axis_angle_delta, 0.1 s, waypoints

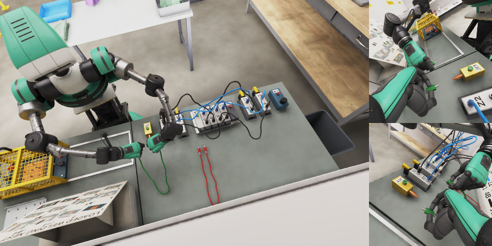R 521 153 102, -16 1 -99, 8 100 -1, 3, tips 18 33 106, 18 58 108, 6 45 63, -10 42 56, -22 42 51. L 558 266 141, -16 3 -99, 9 100 1, 2, tips 18 -35 106, 18 -58 108, 6 -45 62, -10 -43 56, -22 -41 51. Base. Camera 942 320 992, -44 13 -89, 45 89 -9

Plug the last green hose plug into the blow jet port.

right position: -0.8 -0.9 5.9; rotation: -0.07 -0.98 -0.17 3.4; gripper: 0.1; thumb: 0.1 1.3 -0.7; index: 0.3 -1.3 -0.7; middle: 0.0 0.0 0.0; ring: 0.0 0.0 0.0; little: 0.0 0.0 0.0
left position: -0.5 0.3 3.2; rotation: -0.16 -0.98 0.09 8.6; gripper: 0.0; thumb: 0.2 -1.5 -0.9; index: 0.4 1.5 -1.0; middle: 0.0 0.0 0.0; ring: 0.0 0.0 0.0; little: 0.1 0.1 0.1
base: 0.0 0.0 0.0
